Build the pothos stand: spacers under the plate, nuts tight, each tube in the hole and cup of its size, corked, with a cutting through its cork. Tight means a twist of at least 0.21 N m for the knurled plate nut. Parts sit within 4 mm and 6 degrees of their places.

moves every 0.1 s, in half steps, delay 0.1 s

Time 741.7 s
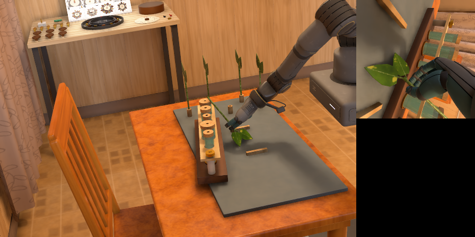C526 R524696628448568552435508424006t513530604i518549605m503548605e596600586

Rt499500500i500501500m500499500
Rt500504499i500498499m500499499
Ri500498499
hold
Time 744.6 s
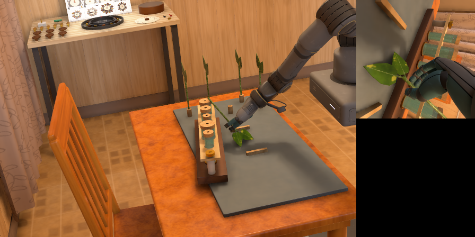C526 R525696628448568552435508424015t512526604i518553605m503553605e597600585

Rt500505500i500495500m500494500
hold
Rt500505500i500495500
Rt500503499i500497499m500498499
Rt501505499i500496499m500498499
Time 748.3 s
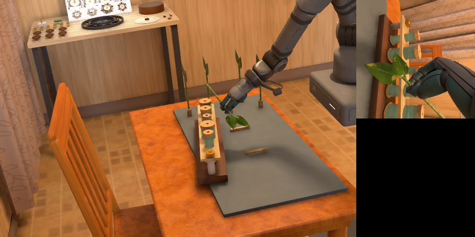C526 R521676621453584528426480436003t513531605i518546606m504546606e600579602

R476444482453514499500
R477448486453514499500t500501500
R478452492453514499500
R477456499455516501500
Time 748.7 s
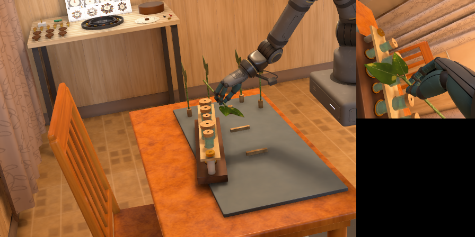C526 R517667617455589508421464450003t513530605i518546606m504546606e602572612

R476458505455516501500
R478460511455514501500
R477462517453514501500
R475464517453514501500
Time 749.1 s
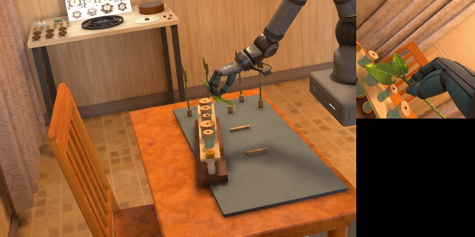C526 R513660617454588488417453469003t513530605i518546606m504546605e602570618

R475466517455514501500
R477466517455514501500
R480466520455514501500
R480468520453516501500
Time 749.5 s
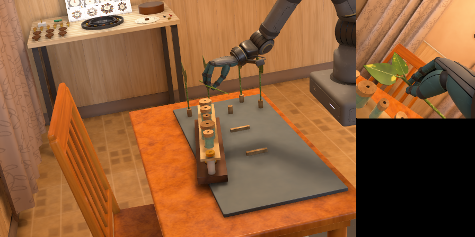C526 R509654619452582469416447490003t513530605i518546606m504546605e600570622

R477468519455516499500
R479470517455516499500e486504503
R479470517455514501500e486506503
R482474520455514501500
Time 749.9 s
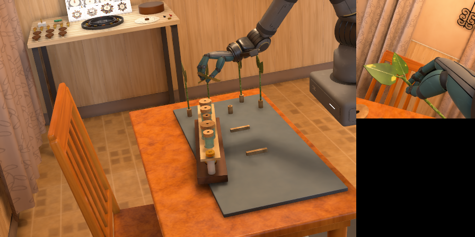C526 R505648622448571452416448513003t513530605i518546606m504546605e598570624

R486478523455514501500
R492482528453516501500
R497488533453516501500
R502494538455516501500
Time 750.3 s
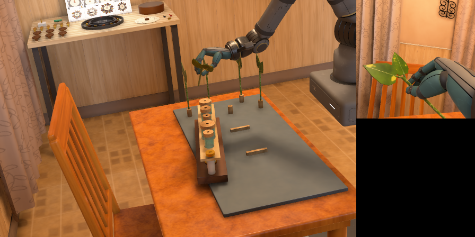C526 R503644625443556440418453534003t513530605i518546606m504546605e596571625

R507498544455514501500
R511500545455514501500
R509504545453514501500
R509504543455514499500
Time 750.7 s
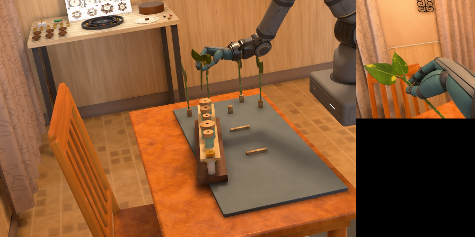C526 R504643632437538432422465552003t513530605i518546606m504546605e592572628

R509504543455516499500
R510504539455516499500
R509508535455516501500
R508512527457514501500e478516502
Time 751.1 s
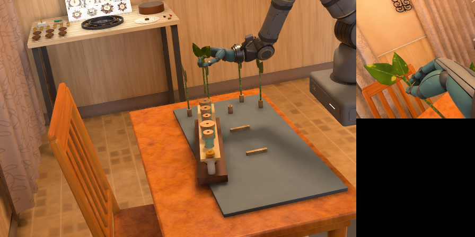C526 R506643639431519430428482567003t513530605i518546606m504546605e589574630

R506512519464512501500
R504510511472510502500
R503508505480506500500
R500506502488504500500
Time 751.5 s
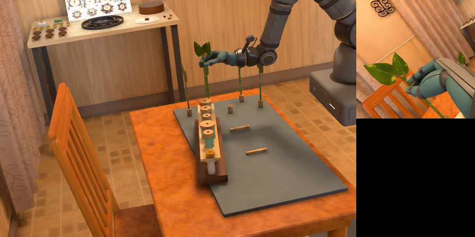C526 R506644642426504433433496574003t513530605i518546606m504546605e586577631

hold
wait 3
R498500500
R496502501
R494502499
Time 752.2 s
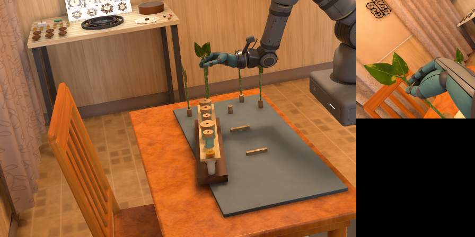C526 R506645642425501434434499575003t513530605i518546606m504546605e585577631

R494502499
R494502499
R494502499
hold
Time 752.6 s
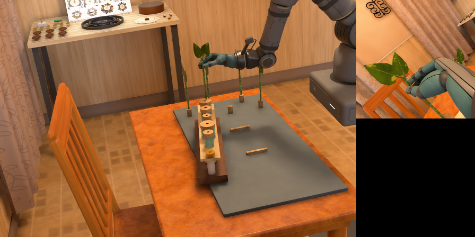C526 R505645642425502434434499575003t513530605i518546606m504546605e584578631

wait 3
R500500498
R500502498
R498502498
R498504500
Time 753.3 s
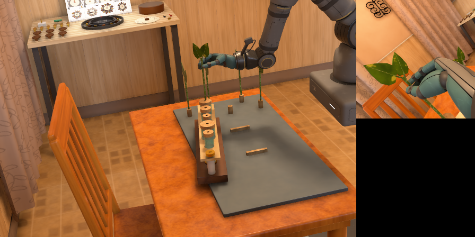C526 R505645642425501434434499575003t513530605i518546606m504546605e584578631

R496504501
hold
R496504501
R496504501
